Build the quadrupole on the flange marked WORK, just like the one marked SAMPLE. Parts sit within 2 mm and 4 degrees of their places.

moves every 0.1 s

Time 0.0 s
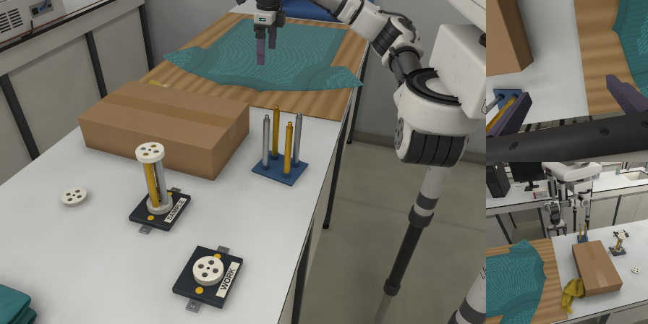C537 R520607521499600500533500594110e597586493

hold
B499497495
B496489483
B492479469
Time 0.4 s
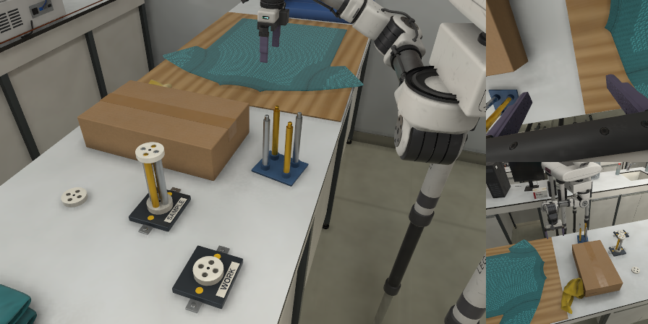C537 R524606527499600500536500593110e600586496

B489472457
B487469452
B488471454
B491476464
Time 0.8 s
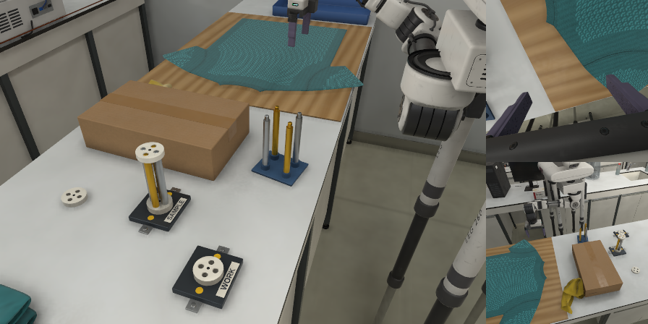C537 R549607554499600500548500588110e619586513

B495486478
B498493489
B498492487
B497483476
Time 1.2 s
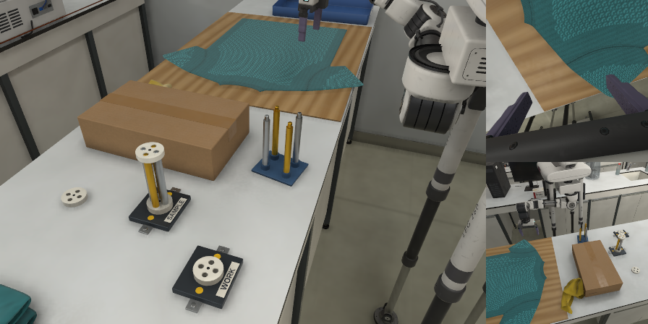C537 R558606562499600501552500585110e627586519

B495473463
B494468455
B494468455
B495472461
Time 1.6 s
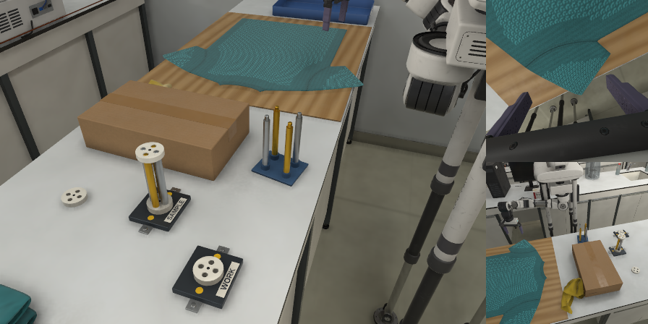C537 R584607585499600500563500578110e645586532

B497480473
B499491487
B500494491
B500488482
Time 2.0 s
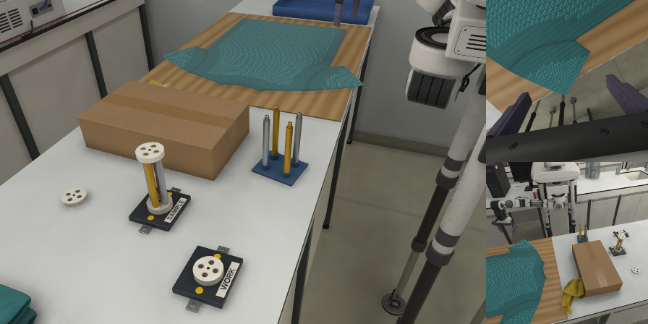C537 R593606593499600501566500575110e654587538

B500477467
B500470457
B500467454
B500469458
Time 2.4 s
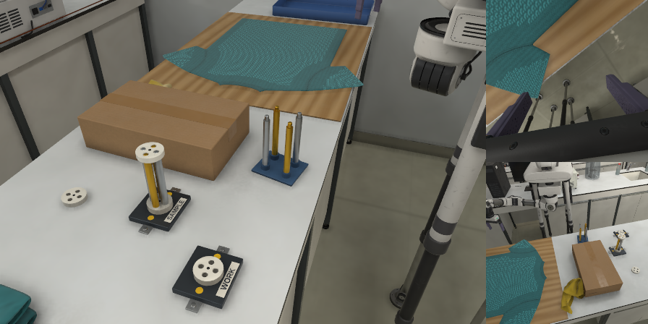C537 R619607612499600500575500566110e671586549

B500476467
B500486480
hold
hold
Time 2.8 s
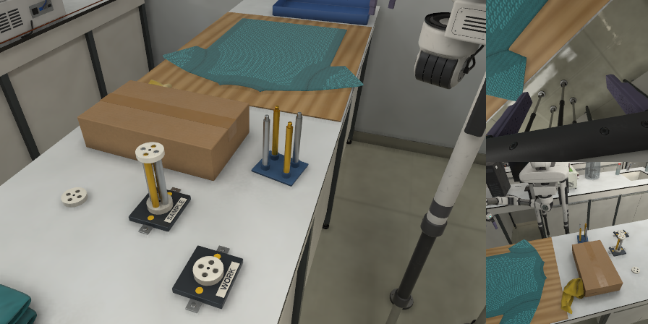C537 R631607618499600500578501562110e682587554

hold
hold
hold
hold
hold
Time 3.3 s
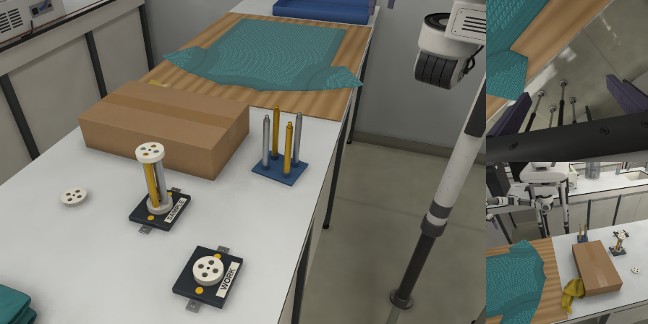C537 R630607618499600501578500562110e682586554

R496499492500499500460e505495495
R491498482501497501460e510485489
R483496469502494501460e515476482
R478496460502492502500e516469477
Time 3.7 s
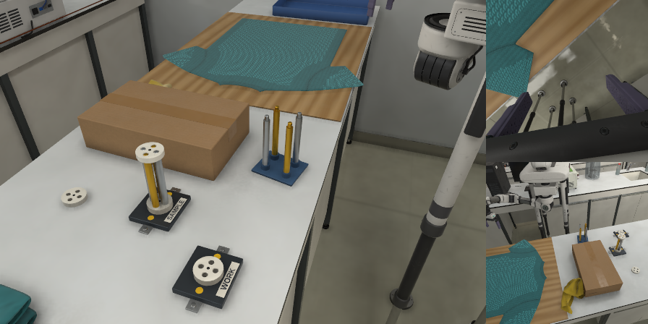C537 R627606611499600502575500566103e686581550

R474496453501490502460e514465475
R473496450501489503460e512477479
R472495449502487504460
R472495449502486504472
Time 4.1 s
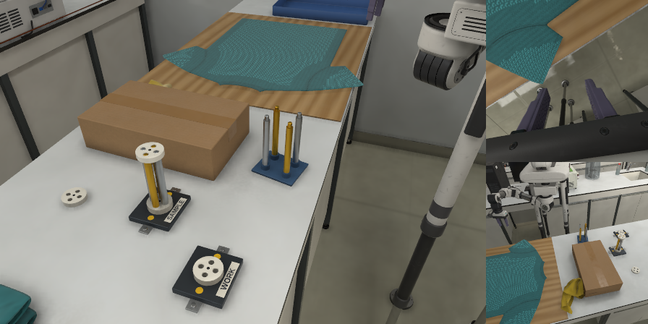C537 R615604591495600505564500577045e690571541

R472495449502485504500
R471495448502484504500
R471495448502483505500
R471495449501483505500
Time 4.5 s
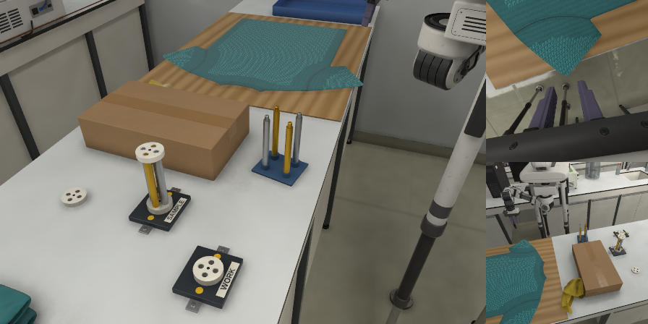C537 R602602570488599507545499589032e691572540

R472496449501482506500
R471496448501481506500
R471496448500481506500
R471496448500481506500
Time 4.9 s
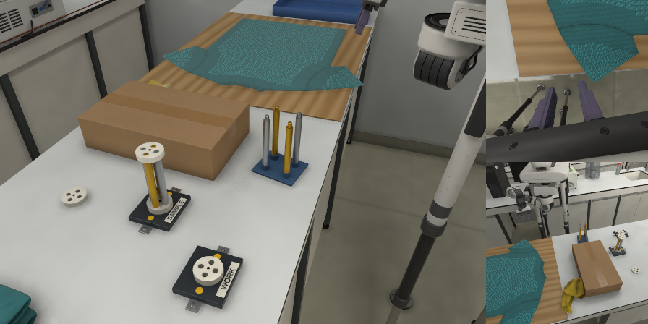C537 R590601549479598505520500598032e687572545

R471497448500481506500
R471497447500481506500e471500524
R471498447499481506500e465500526
R471498447498481506500e462495523
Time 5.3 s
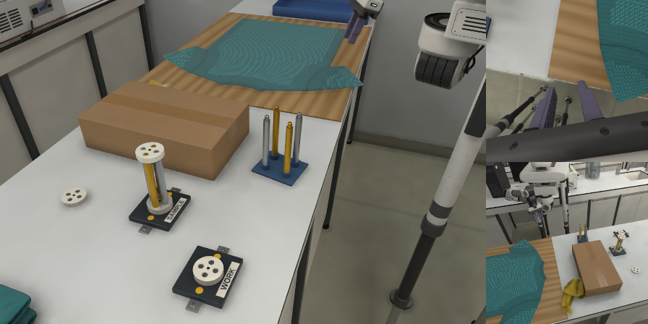C537 R577600527471596498493500600032e676571554

R471498447498481506500
R472498446498481506500
R472499446498481506500
R471500446497482506500
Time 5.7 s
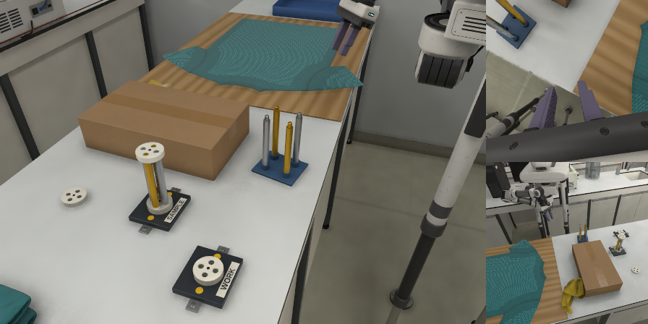C537 R565600505466593488467500594032e658565562

R471501447497483505500
R472502447497484505500e433493510
R472502446497484505500e422504510
R472503446496485505500e419508504
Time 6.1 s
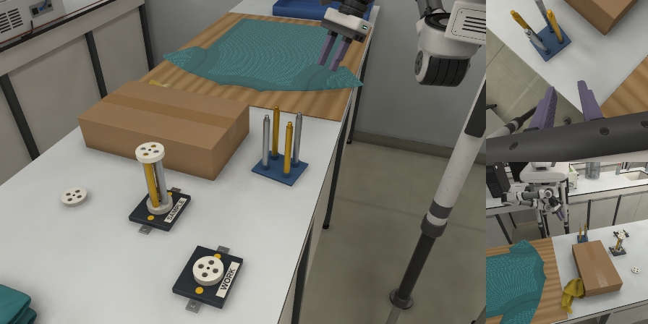C537 R553601484464590477445500584032e630561566

R472505447497487504500e419509496
R473507447497488503500e424507489
R474509449497489503500e433504483
R476509454497490503500e441507480
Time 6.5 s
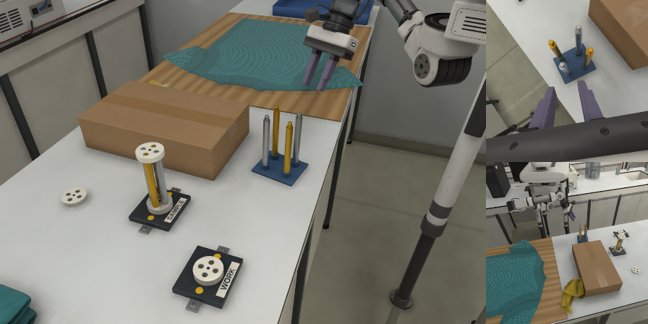C537 R541604462466588467431501573032e599563563

R482507465498493503500e452514484
R488505477e468512488
R494503489499499501500e485505494
hold
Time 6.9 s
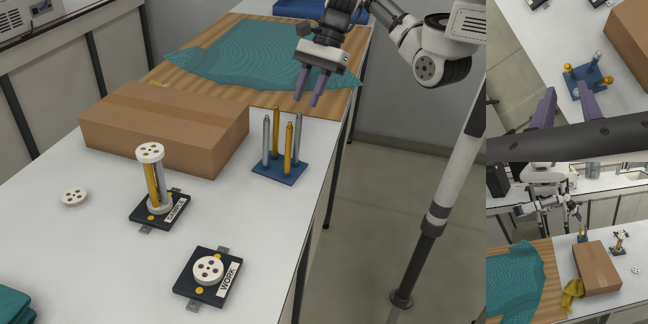C537 R535607452466587463427500568032e585567558

R499499499
hold
R499501499
R496507498
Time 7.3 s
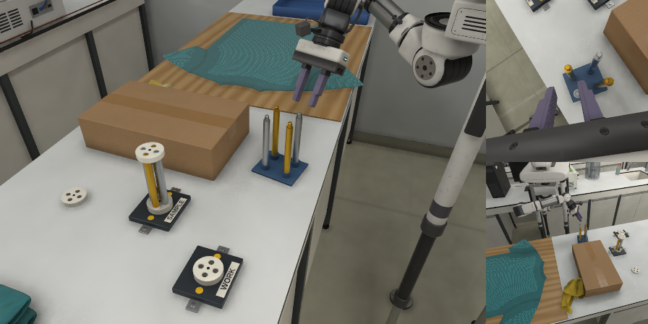C537 R535607452466586463427500568032e584567558

R493514495
R490522492
R488526491
R489527490
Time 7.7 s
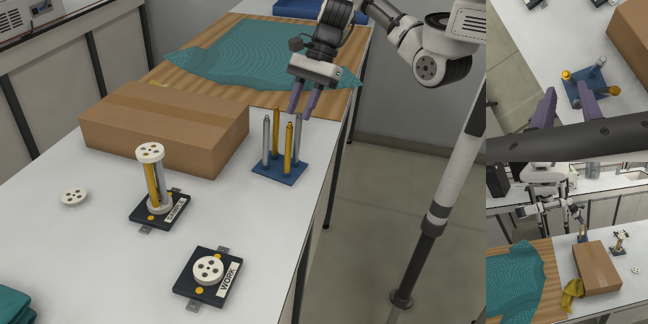C537 R531615449466586463427500568032e580569556

R490525490
R492521491
R493516493
R497509496
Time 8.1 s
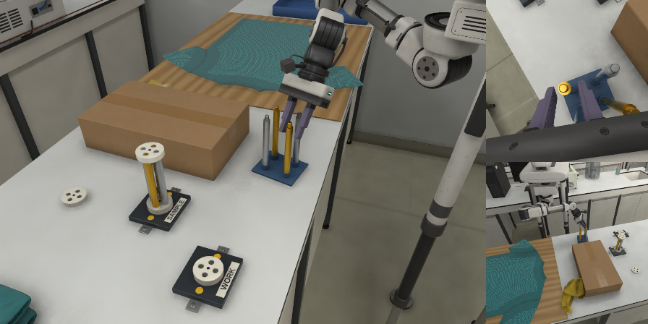C537 R527624445466586463427500568032e574571553

hold
hold
hold
R499500500500500500468
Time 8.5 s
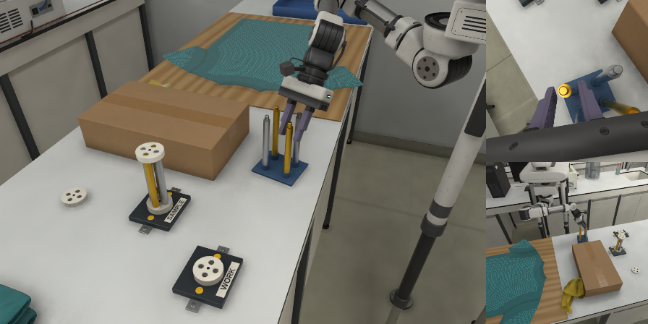C537 R527625445466586463427500568032e574571553

hold
hold
hold
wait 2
R500498500
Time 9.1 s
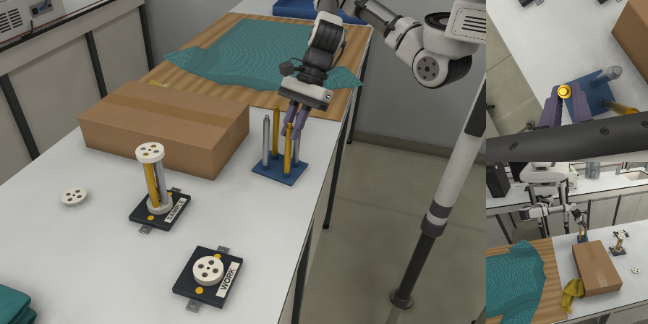C537 R527625445466586463427500568015e574571553

R500492500
R500485499
R500478498500499500500
R498473495
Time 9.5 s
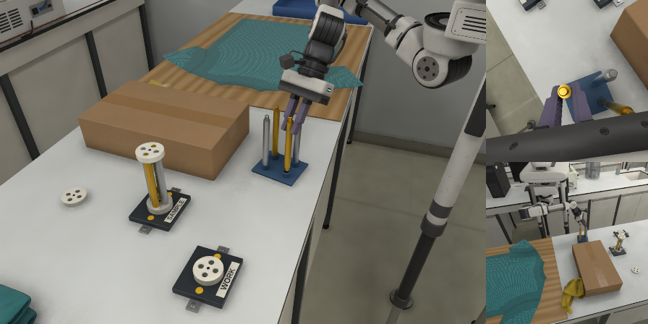C537 R527620444466586463427500568015e574569552

R492476486500498500500
R486482476500497500500e479496479
R479488464500495500500e464511470
R474493456500494500500e459514462
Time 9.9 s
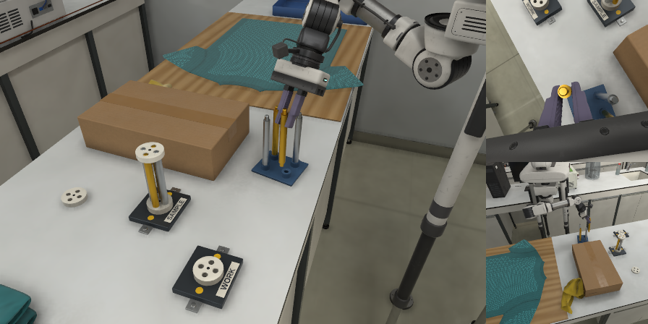C537 R522612437467587462424500565015e565568544

R472496451500493501500e462508456
R472496450499492501500
R472496450499492501500
R471497451500492500500
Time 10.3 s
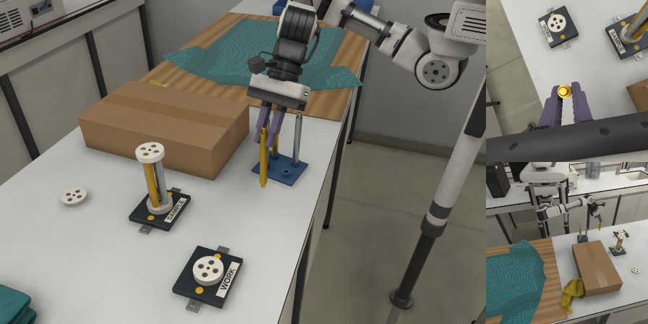C537 R509610415472587458417500555015e550571525

R471498450500492500500
R471499450499491501500
R471500450499492501500
R471502451499493501500
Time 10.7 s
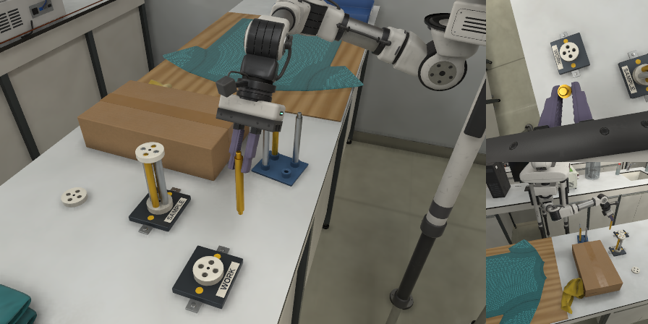C537 R497610396477587455411500546015e541574503

R472504451500494501500
R473506452500495501500
R477509457499496501500
R481511466
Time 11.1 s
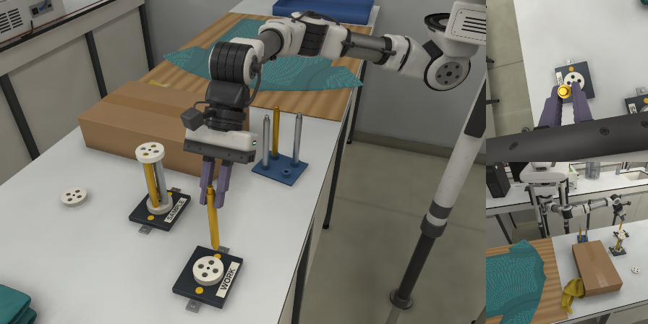C537 R485612376481587454407500538015e538579479

R487512478
R492510487
R496506494
hold
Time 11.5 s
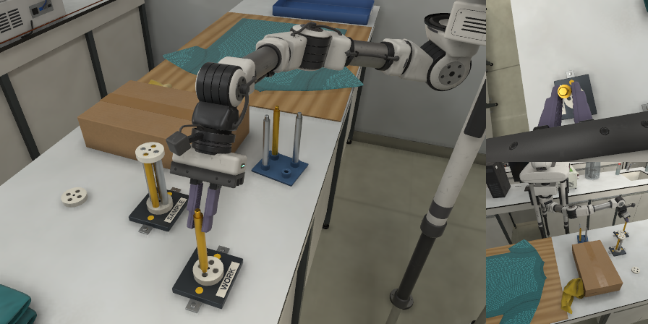C537 R480617367481586453407500537015e538582471

hold
hold
hold
R500500501
R500502501
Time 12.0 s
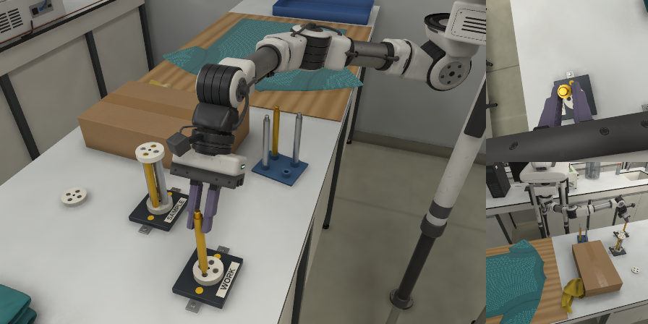C537 R480618368481586453407500537015e538582471

R500503501501500500500
R500504501
R500504501
R500504502
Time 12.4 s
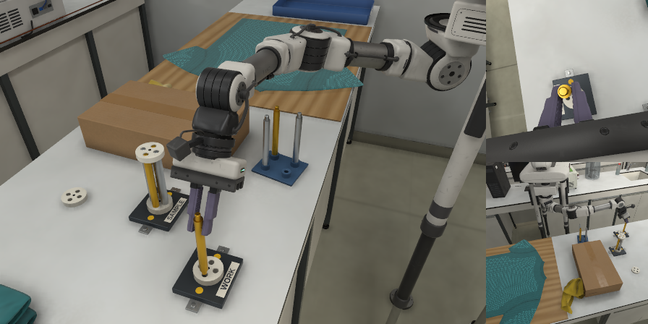C537 R480620368481587454407499537015e538582471

R500504501
R501504500
R501505500
R500504500
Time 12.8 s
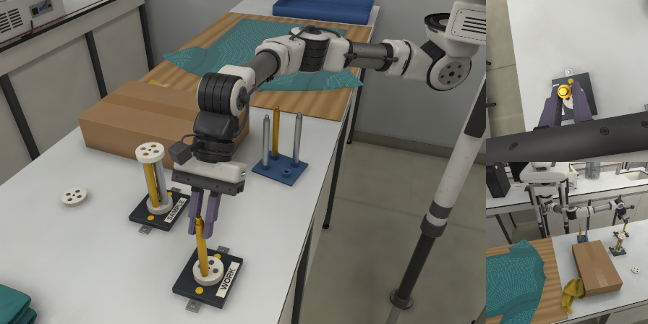C537 R480622368481587454407499537015e538583472

R500505501
R500504500
R500504500
hold
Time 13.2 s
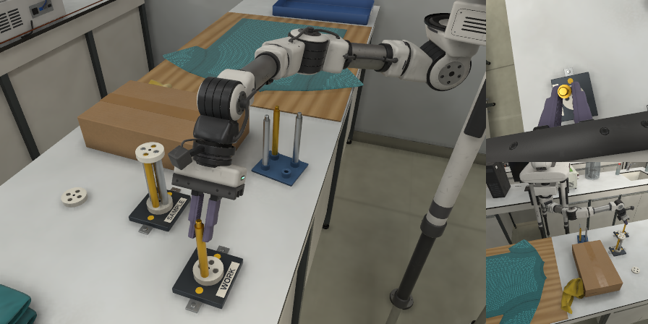C537 R480624368481587454407499537015e538584472

hold
R500500501
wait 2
R500501500500500500517
hold
